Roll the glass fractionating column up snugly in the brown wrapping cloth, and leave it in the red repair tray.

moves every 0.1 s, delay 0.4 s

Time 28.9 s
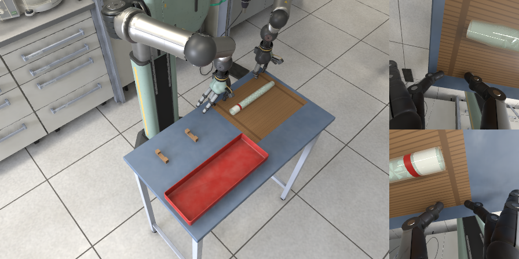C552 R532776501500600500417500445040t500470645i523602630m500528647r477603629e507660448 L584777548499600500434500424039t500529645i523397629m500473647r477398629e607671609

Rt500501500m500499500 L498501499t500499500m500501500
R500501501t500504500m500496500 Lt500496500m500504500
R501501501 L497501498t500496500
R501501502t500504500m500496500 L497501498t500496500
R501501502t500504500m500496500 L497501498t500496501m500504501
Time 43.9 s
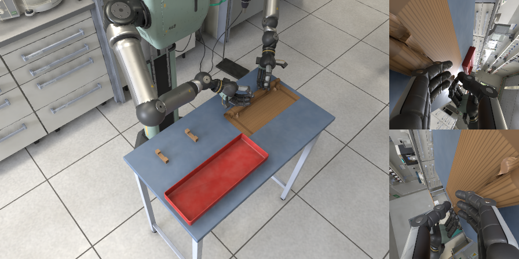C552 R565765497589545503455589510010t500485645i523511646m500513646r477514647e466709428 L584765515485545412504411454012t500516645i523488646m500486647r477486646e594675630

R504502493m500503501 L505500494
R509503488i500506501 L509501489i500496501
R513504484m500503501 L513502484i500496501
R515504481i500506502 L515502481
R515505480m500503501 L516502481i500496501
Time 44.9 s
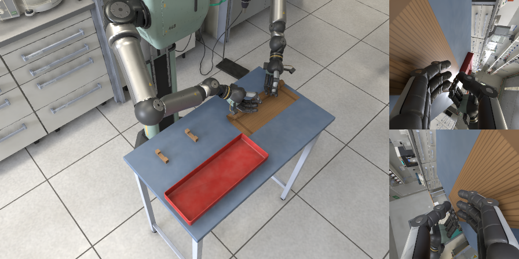C552 R574765487589545504454588510010t500485645i523518648m500512647r477512646e466704425 L593766504485545412504411454010t500516645i523484647m500488646r477487646e600678622

R499490500m500499500r500504501e500496498 L499488500m500499501
R490488510i500499500m500498500r500502500e499498499 L490488510i500501500m500501500
R482492519r500500499e498503501 L481492519
R480496521r500499500e499507503 L480496521r500501499
R483499517r500499500e500507503 L484498517
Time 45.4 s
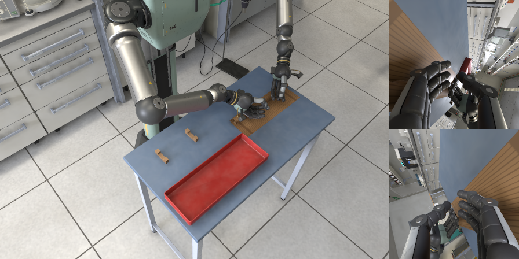C552 R579764481589545504454588510014t500485645i523515647m500516647r477515647e467701424 L598764498485545412504411454014t500516645i523485646m500484647r477485647e601679619

R490499510m500499500 L490499510
R496500504
hold
hold
hold
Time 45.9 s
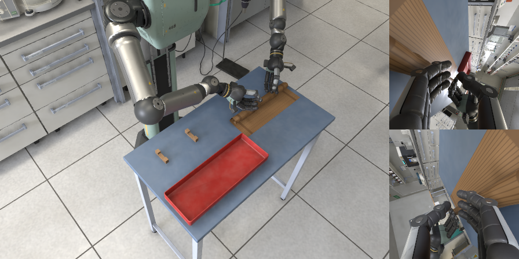C552 R571762490589545503455589509012t500485645i523514647m500515647r477514647e466703425 L590762507485545412504411454012t500516645i523486646m500486646r477486646e597676627

R498501500 L498501501
R499504500 L499504500
R502506497 L502507497
R505506493 L505507493
R509505487 L509504487
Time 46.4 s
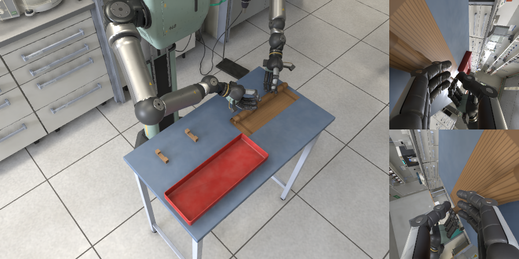C552 R571762490589545503455589510012t500485645i523514647m500514647r477514647e466703425 L590762507485545412504411454012t500516645i523486646m500486646r477486646e597676626

R513504483m500501500 L513502483
R516504480 L516502481
R516504480i500504501m500502500 L517503481i500498501
R516504480 L517502480
R516504481m500504500 L516502481m500498501
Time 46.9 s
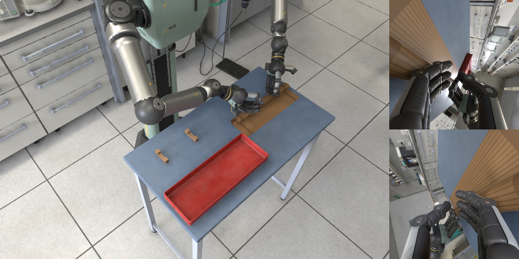C552 R576764485589545503455589509010t500485645i523511646m500512647r477514647e466703425 L594765502485545412504411454011t500516645i523488646m500487646r477486646e600679621

R515503482i500500499m500505501e507496501 L515501482m500497501r500499501
R512500485i500499500r500503501 L512498485m500497501
R505495493m500501501r500505501 L505493494
R496489503m500499500 L496488503m500499500
R486488514 L486488514
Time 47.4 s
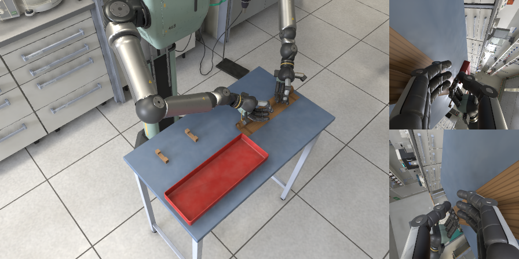C552 R585765475589546504454588510012t500485645i523515647m500514646r477511646e468700424 L603766492485545412504411454011t500516645i523486647m500487647r477488646e604682612

R480492521r500500499 L480493521m500501500
R480497521r500499500 L480497521
R486499515 L485498515
R492500508r500499500 L492499507
L497500502
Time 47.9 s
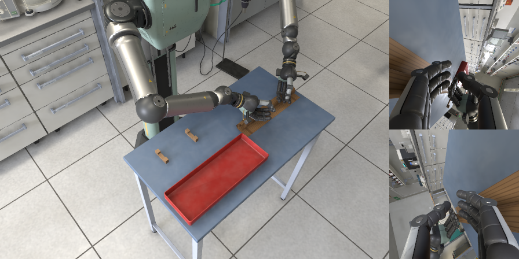C552 R582762478589545504455589510012t500485645i523514647m500515647r477515647e467699423 L601762495485545412504411454013t500516645i523486647m500485647r477486647e602680617

hold
hold
R499501501 L498501501
R499504501 L498504501
R500506498 L500506498
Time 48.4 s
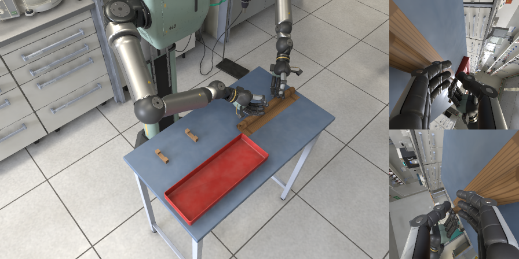C552 R578762482589545503455589510012t500485645i523514647m500515647r477514647e466700423 L597762499485545412504411454012t500516645i523486647m500486647r477486647e600679621

R503507495 L503507495
R508505489 L509505490
R512504484i500502500e505496500 L512503485i500499500
R515505481i500504500e506495500 L515502482i500498500m500499500e509504480
R515504481e506497501 L516502481
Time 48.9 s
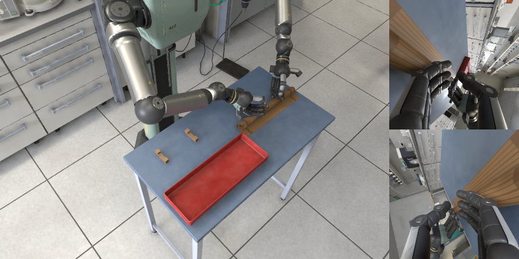C552 R579764481589545503455589510011t500485645i523512647m500513646r477514647e467702424 L598765498485545412504411454012t500516645i523487647m500486647r477486647e601680619

R515505481i500504500m500504501e505499502 L516503481i500497500m500498500
R515504481i500504500e506499502 L516502481
R515504482i500501500m500505501r500503501e507500503 L515502482m500497500r500499500
R514504482i500499500m500505501e506501503 L515502483
R510500486m500505501r500504501e505500502 L511498487i500501500m500496500
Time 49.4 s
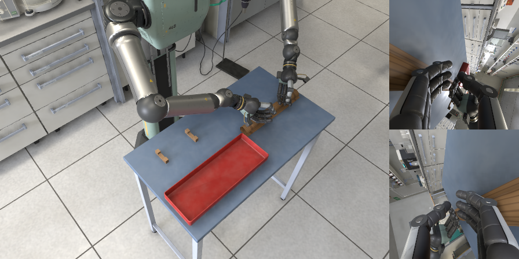C552 R587765472589545504455589510009t500485645i523514646m500511646r477512646e469699424 L606766489485545412504411454010t500516645i523487647m500488646r477487647e606682610

R506496491m500501500e503497500 L507494492m500497501r500498500
R502492496m500499500r500505501 L502490496m500500501r500497500
R499490500 L499489500m500501500
R498492501r500501500 L497492501r500499500
Rm500499500r500499500 Lr500501500
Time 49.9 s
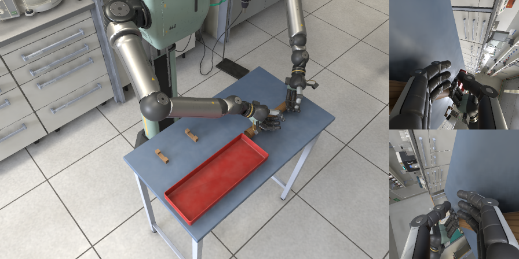C552 R594765464589546504454588510014t500485645i523514646m500516647r477513646e471697424 L613765481485545412504411454013t500516645i523486647m500485646r477487646e608683603

Rr500498500
hold
hold
R496498501501502501500t500499500i500501500m500501500r500501500 L498498503502499500500t500502500i500498500m500499500r500498500
R493497502502503504500t500495500i500504500m500504500r500504500 L497497506505497501500t500505500i500495500m500495500r500495500
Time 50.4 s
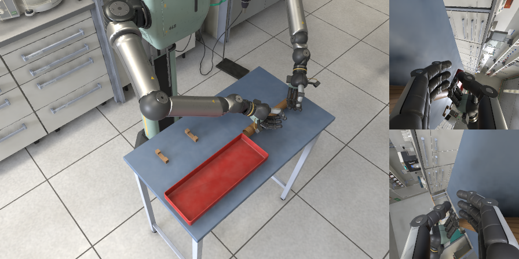C552 R594762464589545504455589509012t500485645i523514646m500515647r477515647e471696424 L613763481485545412504411454012t500516645i523486646m500486646r477486646e608682604

R491495504504505508500t500492500i500508500m500508500r500508500 L496495508508495503500t500509500i500491500m500492500r500491500
R489494505505507511500t500489500i500510500m500510500r500510500 L495494510511493504500t500511500i500489500m500489500r500489500
R487493506506508513500t500488500i500512501m500511500r500511500 L495493513514492504500t500512500i500488500m500488500r500488500
R486492506506509514500t500487500i500512501m500512500r500512500 L495493514515491504500t500512500i500488500m500488500r500488500
R486493506506509515500t500487500i500512500m500512500r500512500 L494493513515491505500t500512500i500488500m500488500r500488500
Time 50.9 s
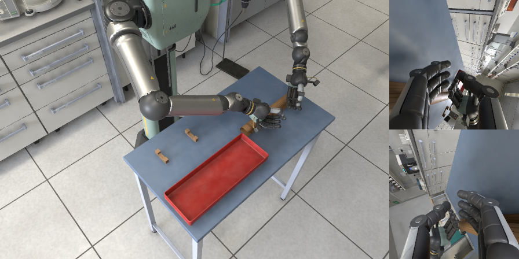C552 R593762464587549502451586513016t500483645i523516646m500516647r477516647e471695423 L613762483487549414507414450017t500518645i523483646m500483646r477483646e607681605

R486494506506508515500t500488500i500511500m500512500r500512500 L494493513515491505500t500512500i500489500m500489500r500489500
R487493506507508515500e519488507 L495493513515492505500t500508500i500493500r500493500
R487493505507509515500e521486508 L495494513516492505500t500505500m500496500
R488495505506509515500 L496495511516491505500
R489498503506509515500 L496497509515491504500
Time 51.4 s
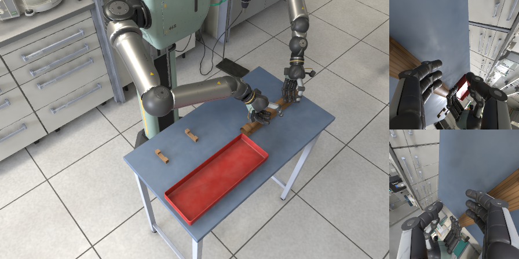C552 R585759468571571496434568532052t500465645i523534647m500534647r477534647e475689424 L610759491495571429525432431053t500536645i523465647m500465646r477465646e606675610

R490500502507509515500 L497500507515492504500
R491502500507509515500 L499502506516492505500
R492503500506509515500 L500503505516491505500
R493504500506509514500e521489514 L500504506515491505500e508491468
R493504501506509514500e519484513 L500503506515491505500
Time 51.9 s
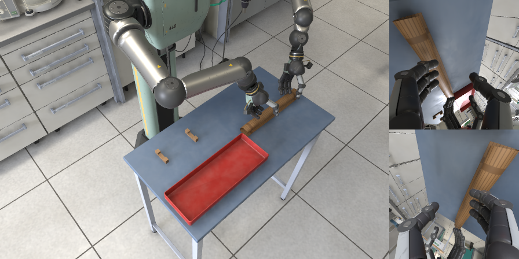C552 R579758470548587496426543551061t500460645i523538647m500539647r477539647e485684428 L609758497498587451541456420061t500540645i523461647m500461646r477461646e609671604

R493503500506509514500e519483514 L500503506515491504500
R493503499506508514500e518485515 L499503506515492504500
R493503499506508513500e517486515 L499503505514493504500
R494502500505506510500e515489513 L500502503510494503500
R496501500503504506500e510494509 L499501503507496502500
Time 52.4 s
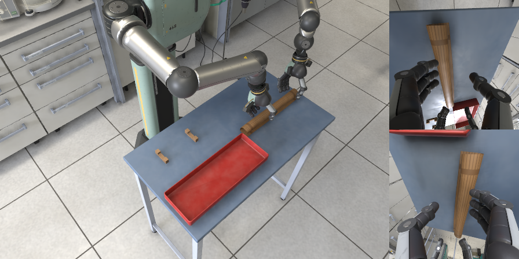C552 R575761470523597501428516567062t500460645i523538647m500539647r477539647e495677435 L610761501496597477558484420061t500540645i523461647m500461646r477461646e612667588

R497499500
R498499501500500501500 L498499501
hold
hold
hold
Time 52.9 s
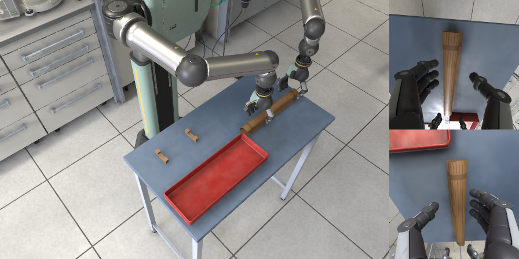C552 R573762469508599507434500575062t500460645i523538647m500539647r477539647e500673439 L610762503492599493565500424061t500540645i523461647m500461646r477461646e613666578

R498499500
R497501501t500501500i500499500m500499500r500499500 L498501501t500498500i500501500m500501500r500501500
R497503502t500505499i500498499m500498499r500498499e502499502 L497503502t500495500i500503500m500502500r500502500
R496508504500501500500t500501500i500499500m500499500r500499500e503498503 L497508504t500499500i500501500m500501500r500501500
R495513506t500503500i500498500m500498500r500498500e503501503 L496513505500501500500t500496500i500502500m500503500r500503500
R495518505t500499500i500500501m500499500r500499500e500509502 L497518505t500501500i500501500m500501500r500501500
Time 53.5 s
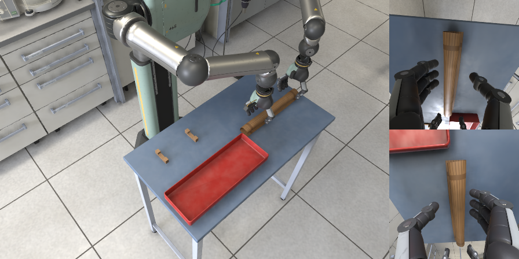C552 R573762470508599507433500575062t500460645i523538647m500539647r477539647e501673440 L610762503492599493565500424061t500540645i523461647m500461646r477462646e613666578

R496519503i500500499e500513502 L498519502i500501500
R497519501i500501500e501512503 L498518501i500499500
R498516500e502508504 L498515501
R498511501 L498511501
R498506501 L498507500
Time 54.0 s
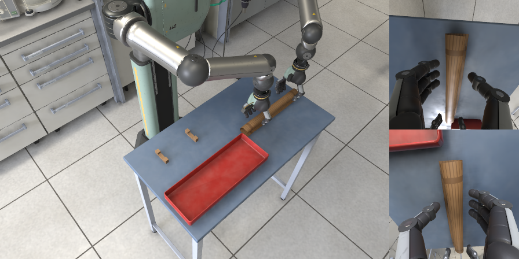C552 R571770472507600507434500575057t500462645i523537647m500537647r477537647e501675441 L609771505492599493565500424057t500538645i523463647m500463647r477464646e613669578

R498502500
R499500500i500499500 L499500500
hold
hold
Rt500502500i500498500m500498500r500498500 Lt500498500i500502500m500502500r500502500
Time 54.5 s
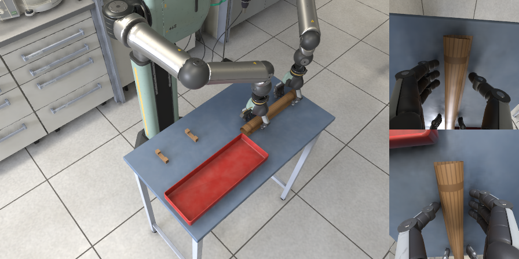C552 R571776472507600507434500575058t500461645i523538647m500537647r477537647e502678441 L609776505492599493565500424057t500538645i523463647m500463647r477464646e613672577

Rt500505500i500495500m500495500r500495500 Lt500495500i500505500m500505500r500505500
Rt500509500i500491500m500491500r500491500 Lt500491500i500509500m500509500r500508500
Rt500511500i500488500m500489500r500489500 Lt500489500i500511500m500511500r500511500
Rt500512500i500488500m500488500r500488500 Lt500488500i500512500m500512500r500512500
Rt500510500i500489500m500495500r500495500 Lt500499500i500501500m500501500r500501500
Rt500505500i500495500m500495500r500495500 Lt500494498i500503499m500503499r500502499
Rt500504500i500495500 Lt500489497i500505499m500505499r500505499
Rt500505498i500498499r500496499 Lt500485496i500508498m500508498r500508498
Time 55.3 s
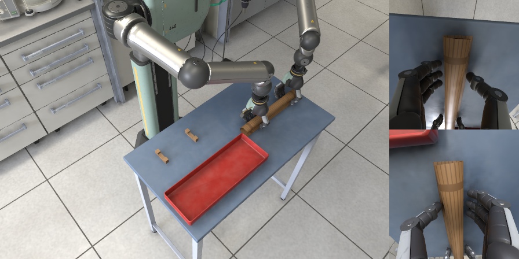C552 R571776472507600507434500575040t500470645i523530647m500528647r477527647e502678442 L609776505492599493565500424040t500530645i523471647m500473647r477472647e613672577

Rt500510497i500495499m500494498r500494498 Lt500488497
Rt500515495i500493498m500492497r500491497
hold
Rm500492498r500492498
Lt500502501i500501501m500499500r500499500
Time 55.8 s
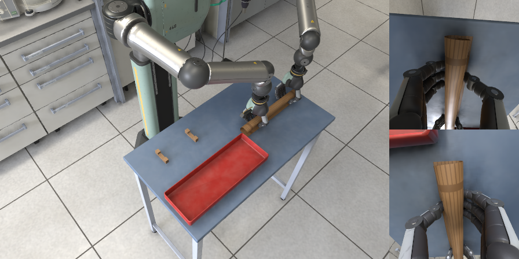C552 R571776472507600507434500575031t500475645i523523646m500523647r477524647e502678442 L609776505492599493565500424030t500524644i523478645m500476646r477475646e613672577

Lt500499500i500499501m500501500r500501500
Lt500493498i500502500m500504499r500504499
R498499500 L498497500t500488496i500505498m500507498r500507498
R498497500 L498496500t500487496
R499492500 L499492500i500505499
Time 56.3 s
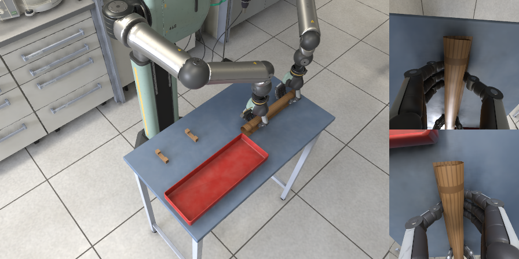C552 R571776472507600507434500575030t500476645i523523646m500523647r477523647e502678442 L609776505492599493565500424031t500524645i523478646m500475646r477475646e613672577

R499487500 L499487500r500507499
R499482500 L498481500t500489497i500504499m500506499r500506499
R498477501 L498477501t500493498i500502499m500505499r500505499
R498471499t500513496 L498472499t500492498i500503499
R497469497e499474497 L496470497t500494498i500502499r500504499
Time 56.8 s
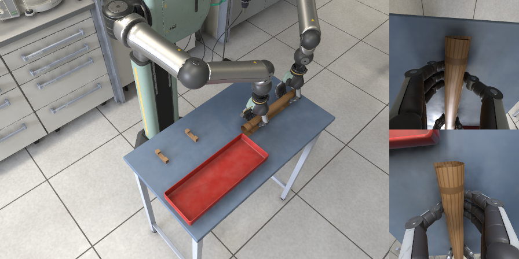C552 R571773472508600507434500575029t500476645i523522646m500523647r477524647e501676441 L609773505492599493565500424030t500523644i523479646m500475646r477475646e613671578

R494472492e495473494 L493472492r500505499
R489475487e489480489 L489475486t500493498
R483482479e483488484 L482481478i500502500e499486477
R479488470e478492481 L478487470e498484468
R475494464e474495479 L474493464t500492498i500503500
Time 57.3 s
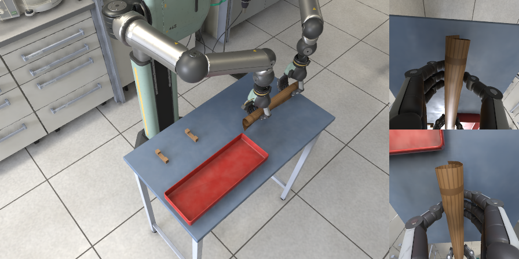C552 R570759470508600506434500575029t500476645i523522646m500523647r477524647e499665438 L608760504492599493565500424030t500524644i523479646m500476646r477475646e613665579

R473497461 L472496460
R472499459 L471498459i500503499
R472499460 L471499460t500491498r500506499
R472499460 L471499460t500490497m500506499
R472499459 L471499459i500504499
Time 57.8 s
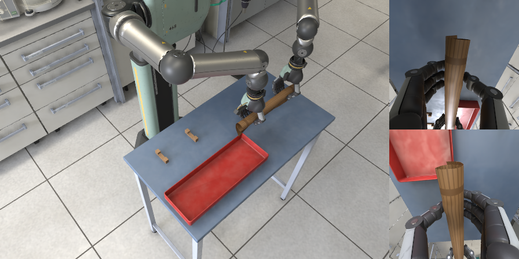C552 R559754454508599507434500575029t500476645i523522646m500523647r477524647e486661427 L597754487492599494565500424030t500523644i523479646m500476646r477475646e611660562

R472499459 L471498459t500489497i500505499m500507499r500507499
R472499459 L471499459t500488496m500508498r500508498e479500457
R472499459 L471499459499499500500e475499457
R472499459e475495493 L472499459t500487496i500506498e472503457
R472499460 L472499460e470505459
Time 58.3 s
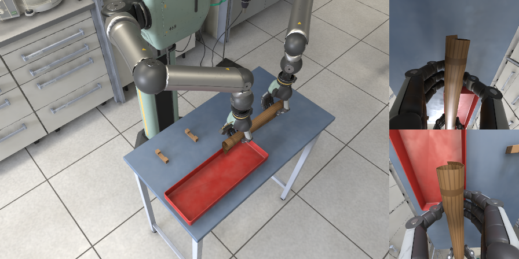C552 R544753431508599507434500575028t500477644i523522646m500523647r477524647e468660418 L582754465492599494565501424030t500523645i523479646m500476647r477475647e604661539

R473499460 L472499460e467503460
R473500460 L472499460
R473499460 L473499460
R473500461 L473500462r500509498
R476501463500499500500 L475501464
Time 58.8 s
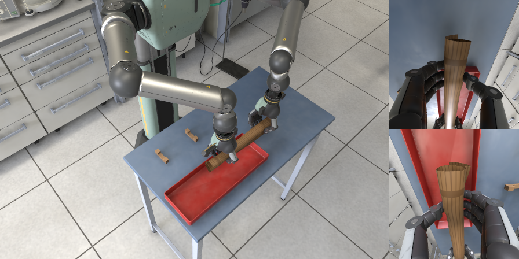C552 R529754408508599507434500575028t500477644i523522646m500522647r477523647e454658414 L566754442492599494565501424030t500523645i523479646m500476647r477475647e589661517

R480503470 L480503471
R484505477 L484505477
R490504485 L490504486
R494503492 L494503493
R498501498 L498501498
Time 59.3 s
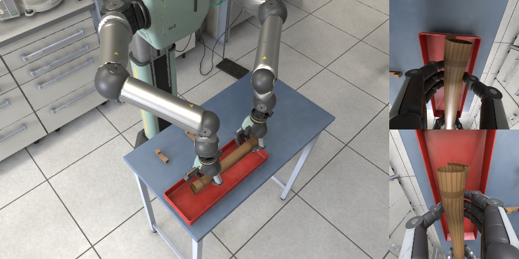C552 R516755388508599508433500574028t500477644i523522646m500522647r477523647e446658413 L552755422492599494565501424030t500523645i523479646m500475647r477475647e566664499

R499499501
hold
hold
hold
hold
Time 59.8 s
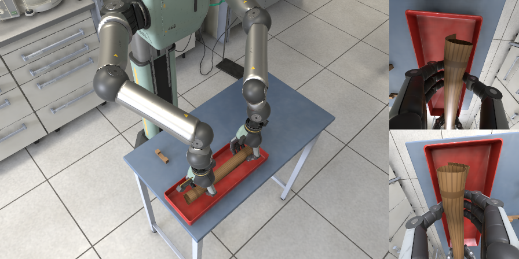C552 R512757382508599507433500574028t500477644i523522646m500522647r477523647e446660413 L549757417492599493565500424030t500523645i523479646m500475647r477475647e556667495

hold
R501499503 L500499505
L501498506
R501498503 L501498505
hold
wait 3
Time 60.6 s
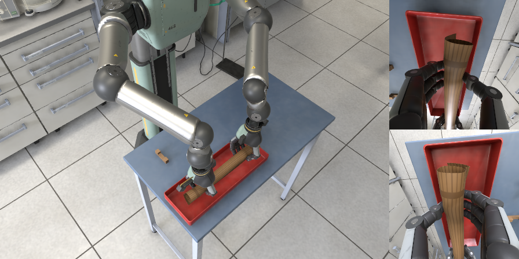C552 R513757383508599507433500574028t500477644i523522646m500522647r477523647e446660413 L549757417492599493565500424030t500523645i523479646m500476647r477475647e558667495

hold
hold
hold
hold
hold
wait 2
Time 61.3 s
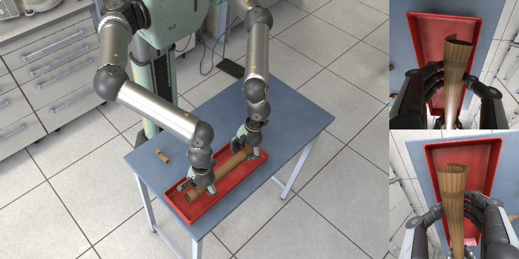C552 R513756383508599507433500574028t500477644i523522646m500522647r477523647e446660413 L550757417492599493565500424029t500522645i523479646m500476647r477475647e558667495

hold
hold
hold
hold
hold
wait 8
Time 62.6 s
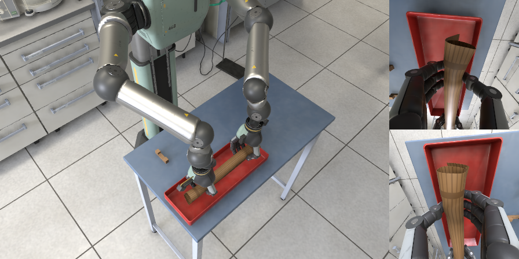C552 R513756383508599507433500574028t500477644i523522646m500522647r477523647e446660413 L550757417492599493565500424029t500522644i523479646m500476647r477475647e558667495

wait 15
R500503502 L500503503
R500507502 L499508504
R499514503 L498514504
R498518504 L498519505
R497519505 L497520506
R496518506 L496518507
R495516507 L495516508
R494513508 L495513509
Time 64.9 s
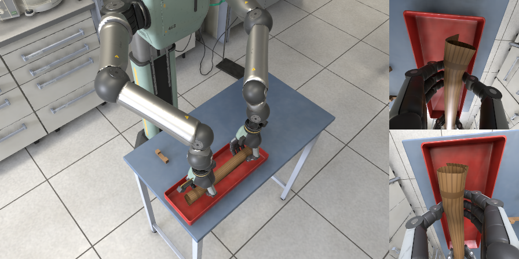C552 R513760383508599507433500574028t500477644i523522646m500522647r477523647e446661413 L549760418492599493565500424029t500522644i523479646m500476647r477475647e558669495

R494510508 L495511509
R495508507 L495509508
R496507506 L496507508
R497506505 L497506507
R498504504 L498504505
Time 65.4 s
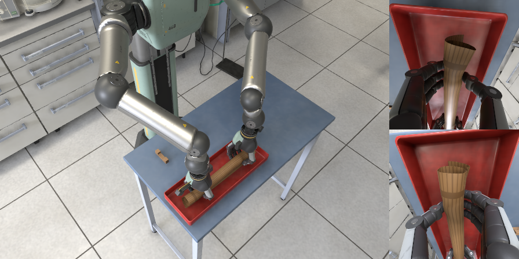C552 R510771386508599507433500574028t500477644i523522646m500522647r477523647e444667412 L547771420492599493565500424029t500522644i523479646m500476647r477475647e560675496

R498502503 L499502504
Lm500508498
hold
Ri500495499 L500499502
hold
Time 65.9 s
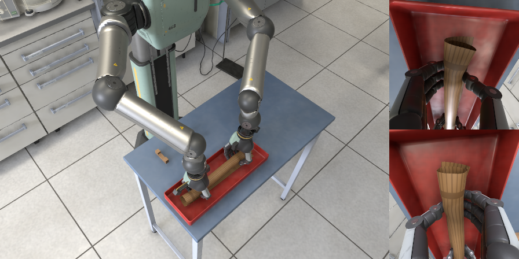C552 R508775388508599507433500574028t500477644i523522646m500522646r477523647e443669412 L545775423492599493565500424028t500522644i523479646m500476647r477475647e562677497

Lt500489496r500508498
Rt500507498i500499500m500497499r500496499 Lt500494498i500502500m500504499r500504499
Rt500497500i500505501m500504500r500503500 Lt500504499i500495500m500497499r500498499
Rt500490500i500510501m500509500r500508500 Lt500511501i500490501m500493500r500494500
Rt500489500i500511501m500510500r500509500 Lt500512501i500489500m500492500r500493500
Rt500490500i500511501m500507500 L500499502t500510501i500493500
Rt500496500i500510501r500503500 Lt500505500m500497500r500497500
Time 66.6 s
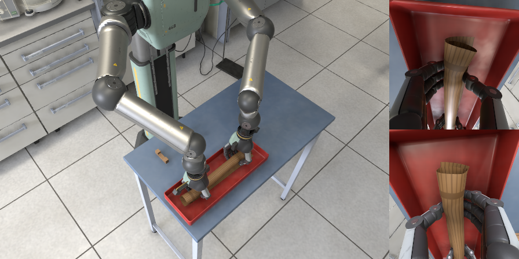C552 R508775388508599507433500574028t500477644i523522646m500522646r477523647e443669412 L545775423492599493565500424029t500522644i523479646m500476647r477475647e561677497

hold
Ri500507500
R500497502i500506501 L500496502
R500493502 L500492502
R500486501i500500501 L500486502
